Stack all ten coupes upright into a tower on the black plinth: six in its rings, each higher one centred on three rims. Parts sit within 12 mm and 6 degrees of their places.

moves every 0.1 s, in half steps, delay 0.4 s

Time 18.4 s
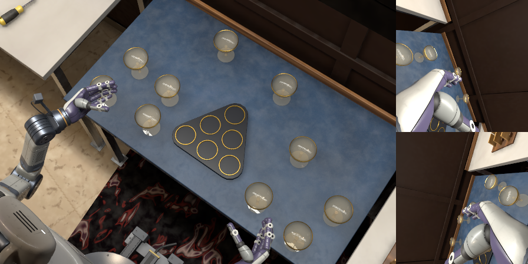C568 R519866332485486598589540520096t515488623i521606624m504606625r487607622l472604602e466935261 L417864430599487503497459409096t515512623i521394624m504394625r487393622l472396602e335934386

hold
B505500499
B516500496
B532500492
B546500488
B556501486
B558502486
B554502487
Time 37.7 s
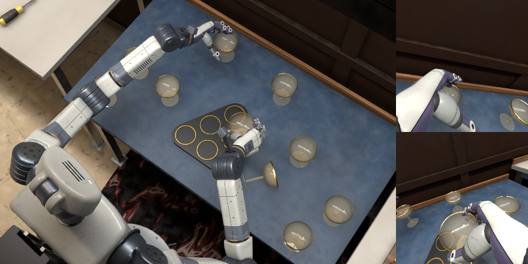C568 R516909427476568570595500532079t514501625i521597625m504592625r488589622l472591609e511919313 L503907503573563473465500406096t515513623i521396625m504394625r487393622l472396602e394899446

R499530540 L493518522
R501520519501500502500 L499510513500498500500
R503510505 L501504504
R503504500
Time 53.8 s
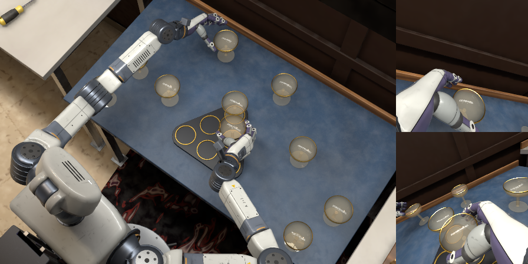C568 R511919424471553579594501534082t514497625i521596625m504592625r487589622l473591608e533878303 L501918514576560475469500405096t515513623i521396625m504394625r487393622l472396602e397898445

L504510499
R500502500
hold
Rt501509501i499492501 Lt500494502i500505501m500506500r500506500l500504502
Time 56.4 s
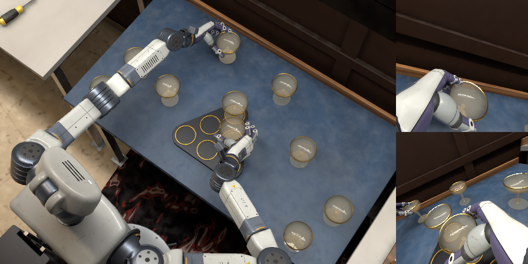C568 R511922424471554579594502534096t515488623i521603625m504606625r487607622l472604602e533880304 L506926513576560475469500405082t514503625i521404627m504409626r488408622l472407608e404897442

R564466463496516498500 L497466397499496498500
R577474463496518498500 L486466395499496498500
R584482463497518500500e499474457 L467466401499496498500
R585484465497518500500 L452468404499496498500
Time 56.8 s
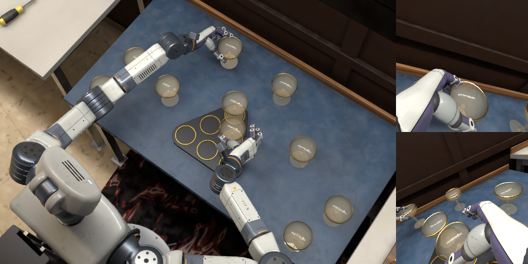C568 R516915419477556580596501527096t515488623i521603625m504606625r487607622l472604602e534875300 L507920501577559476470500404082t515504625i520404627m504409626r488408622l472407608e397903442

R585486465497518500500 L443470408
R582488464497518500500 L440478408500498500500
R586492462497518500500 L445492407500498500500
R584498463497518500500e496488473 L451506402500498503500e459538465
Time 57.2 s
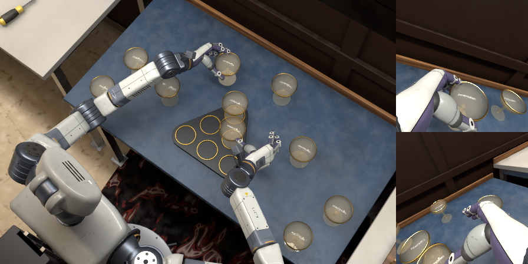C568 R534910411488558581599501514096t515488623i521603625m504606625r487607622l472604602e534869290 L502912479579558479474500403082t515504625i520404627m504409626r488408622l472407608e387917435

R580506464499518498500e495490479 L465520400500498503500e467538460
R573514468499516498500 L476528402500498503500e478536454
R559520476499514498500 L490534416500498503500
R549522486497512500500 L502534433500498503500
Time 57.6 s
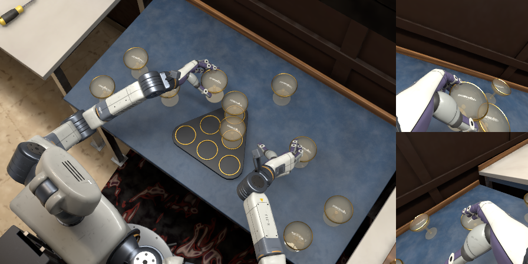C568 R549908404497559581600501503096t515488623i521603625m504606625r487607622l472604602e533868285 L492909462579558481477501403082t515504625i520404627m504409626r488408622l472407608e379924431

R530520494 L510528459
R519514499500504500500 L511520478
L507510493
R503502500500502500500
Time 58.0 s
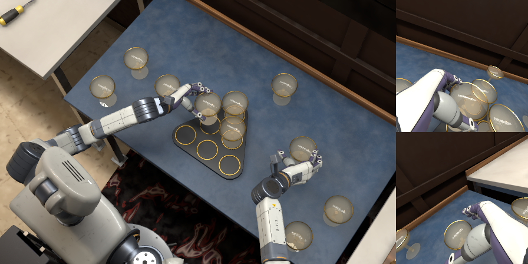C568 R563911398506560580600500492096t515488623i521603625m504606625r487607622l472604602e532867281 L488915444579559483479500402082t515504625i520404627m504409626r488408622l472407608e375931422

Lt500488501i501504500
hold
L500500500
hold
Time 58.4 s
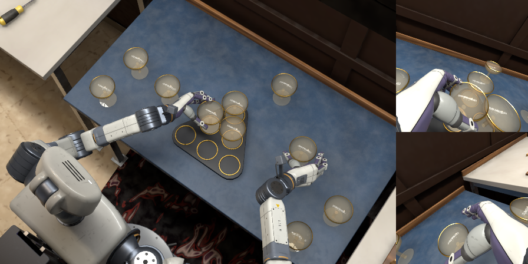C568 R567913398508560579599500490096t515488623i521603625m504606625r487607622l472604602e532868282 L490918440578560483479500402083t515504625i520404627m504409626r488408622l472407608e376934417

hold
hold
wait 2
Lt502488502i499505500
hold
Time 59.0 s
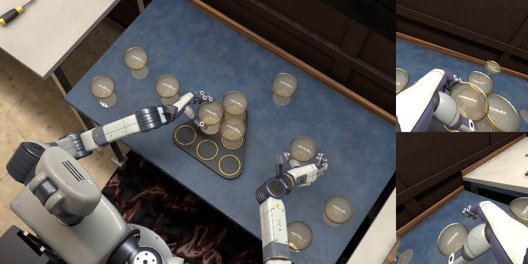C568 R567913398509560579599500489096t515488623i521603625m504606625r487607622l472604602e532868282 L490918440578560483479500402083t514504625i521404627m504409626r488408622l472407608e376934417

hold
hold
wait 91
L500502503
L499502506502500499500
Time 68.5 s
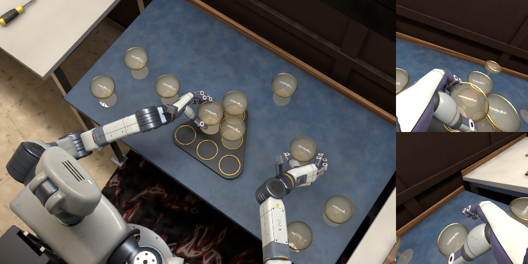C568 R567913398509560579599500489096t515488623i521603625m504606625r487607622l472604602e532868282 L490918440578560483479500402083t515504625i520404627m504409626r488408622l472407608e376934417

L496506508502500496500
L496508508502500496500
L496512505502500496500
L498514504
L500514503
L501512502
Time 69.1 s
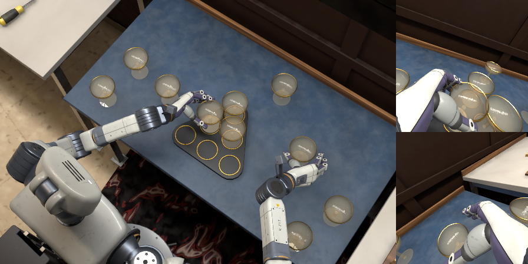C568 R567913398508560579599500489096t515488623i521603625m504606625r487607622l472604602e532868282 L489919441579559484479501402083t515504625i520404627m504409626r488408622l472407608e375934417

L500510500
Lt501491502i500501500
Lt500497501
L500502500t500501500i500499500m500499500r500499500l500499500
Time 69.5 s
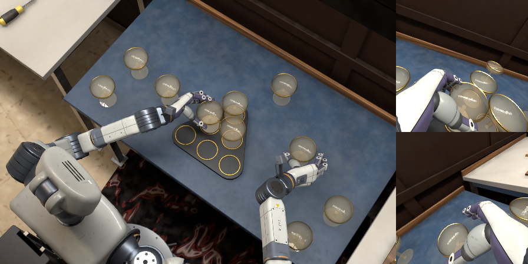C568 R567913398509560579599500489096t515488623i521603625m504606625r487607622l472604602e532868282 L489922442580558484479502402082t515504625i520404627m504409626r488408622l472407608e372935416

Lt500502500i500499500m500496500r500496500l500497499
Lt500503499m500494500r500494500l500495498
Lt500505499i500495499m500486500r500487500l500490495
Lt500505499i500492498r500489500
Lt500503499l500494497
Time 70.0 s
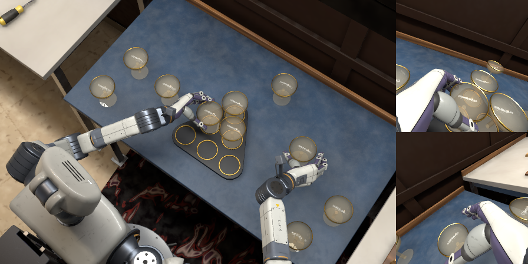C568 R567913398509560579599500489096t515488623i521603625m504606625r487607622l472604602e532868282 L489923441580558484479503402086t515507624i521403627m504409626r487408622l472407608e372935415

hold
hold
hold
hold
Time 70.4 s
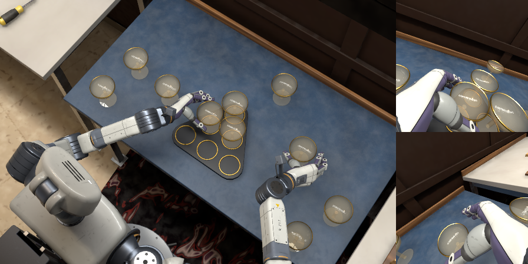C568 R567913398509560579599500489096t515488623i521603625m504606625r487607622l472604602e532868282 L489923441580558484479502402096t515511623i521399626m504396626r487395622l472399604e372935415

L500498500
L494492499
L486482500500498500500
L470468502e487492516
L455454505500498503500
L434444510
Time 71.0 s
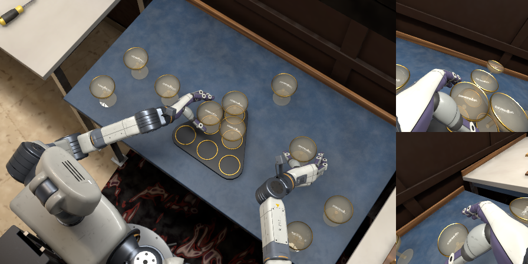C568 R567913398509560579599500489096t515488623i521603625m504606625r487607622l472604602e532868282 L489923441580558484479502402096t515513623i521395624m504394626r487394622l472396602e372935415

L417444514501500504500
L402454520501498504500
L395464527501498504500e413474529
L394478533501498504500e398470522
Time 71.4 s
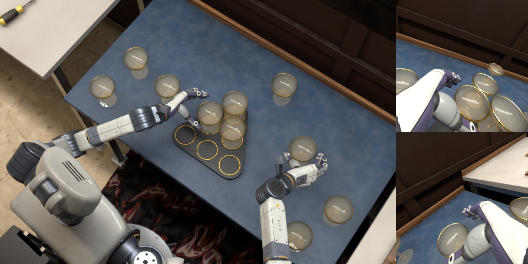C568 R567913398508560579599500489096t515488623i521603625m504606625r487607622l472604602e532868282 L484917442580558485480502402096t515513623i521395624m504394626r487394622l472396602e369934418

L393486536e387462513
L394494537498498504500e382460499
L391498540498498504500e377454491
R500500500 L389502541499498506500
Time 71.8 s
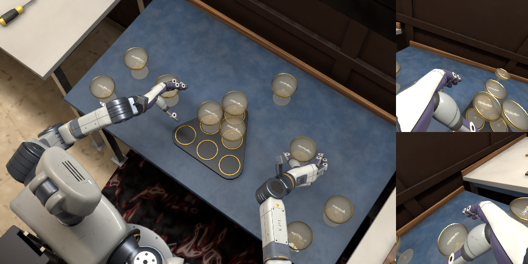C568 R567913398508560579599500489096t515488623i521603625m504606625r487607622l472604602e532868282 L465907446579560486481502402096t515513623i521395624m504394626r487394622l472396602e356931423

L394504540
L395506539500498503500
L393510538500498503500
L391512537501498504500
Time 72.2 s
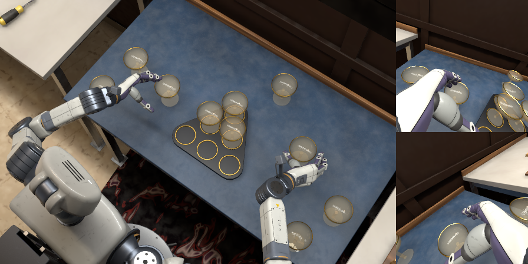C568 R567913398508560579599500489096t515488623i521603625m504606625r487607622l472604602e532868282 L443906453577562487483501402096t515513623i521395624m504394626r487394622l472396602e333923424

L390514535
L390516531500498503500
L395516527500496503500
L408516522
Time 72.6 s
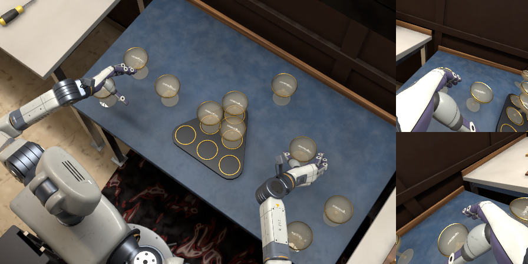C568 R567913398508560579599500489096t515488623i521603625m504606625r487607622l472604602e532868282 L422907461576564488484500401096t515513623i521395624m504394626r487394622l472396602e310912416

L425518518500498503500
L448518512
L470516509
L488510504
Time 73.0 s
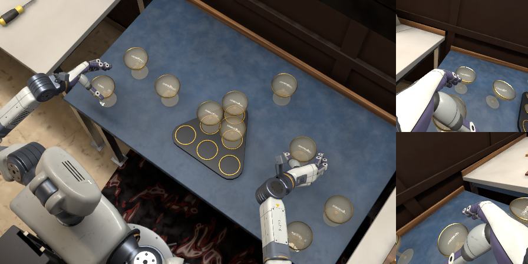C568 R567913398508560579599500489096t515488623i521603625m504606625r487607622l472604602e532868282 L400910467575565489485500401096t515513623i521395624m504394626r487394622l472396602e299908400

L497504502501500502500
hold
hold
hold
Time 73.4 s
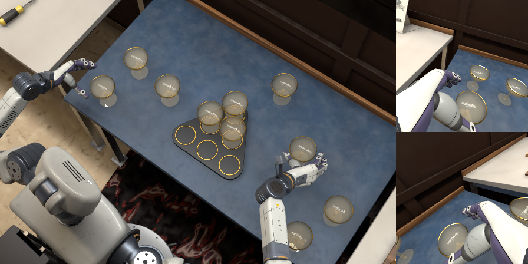C568 R567913398508560579599500489096t515488623i521603625m504606625r487607622l472604602e532868282 L388913470574566489486500401096t515513623i521395624m504394626r487394622l472396602e296908391

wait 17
Re497520495
Re494536495
Re491544491
R500500500e491542494
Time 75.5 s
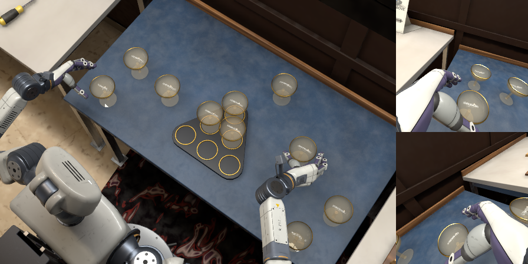C568 R567913398509560579599500489096t515488623i521603625m504606625r487607622l472604602e532868282 L388913470574567489486500401096t515513623i521395624m504394626r487394622l472396602e296908391

Re489544495
Re489544498
Re488544496
Re486550500
